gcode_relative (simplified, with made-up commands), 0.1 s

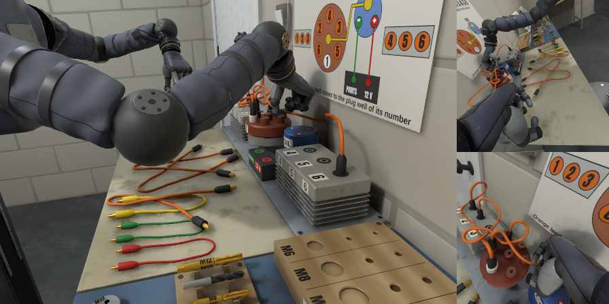R 646 -37 116, -9 27 -96, 91 41 3, 0, tips 18 37 106, 19 52 107, 7 43 69, -10 40 61, -21 40 55. L 392 244 142, -17 -6 -98, -34 94 0, 11, tips 18 -28 106, 17 -66 108, 6 -43 74, -10 -40 67, -21 -39 59. Base. Camera 372 -721 321, 18 91 -37, 98 -21 -6

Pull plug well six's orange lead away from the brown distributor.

T1 G91 G1 X-4.1 Y-0.2 Z2.8 A0.0 B0.0 C-2.8 S0.6
T1 M100 (middle) 0.0 0.0 -0.9
T2 G91 G1 X0.0 Y0.0 Z0.0 A0.0 B0.0 C0.0 S11.2
